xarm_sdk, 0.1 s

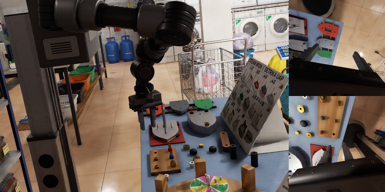R 305 -174 126, -2 5 -100, -91 -41 0, 33. L 359 399 327, 0 0 -100, 0 100 0, 110. Base. Camera 329 -1345 582, -2 96 -28, 99 -2 -12
right.set_servo_cartesian([305.0, -174.3, 126.5, -180.0, 3.0, -65.6])
right.set_gripper_position(251)
left.set_servo_cartesian([358.6, 398.8, 326.9, -179.9, 0.0, 180.0])
left.set_gripper_position(850)
base.move(0.0, 0.0, 0.0)

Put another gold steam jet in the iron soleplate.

right.set_servo_cartesian([312.9, -219.7, 99.3, -180.0, 0.8, -61.9])
left.set_servo_cartesian([358.4, 398.9, 326.9, -180.0, 0.0, 180.0])
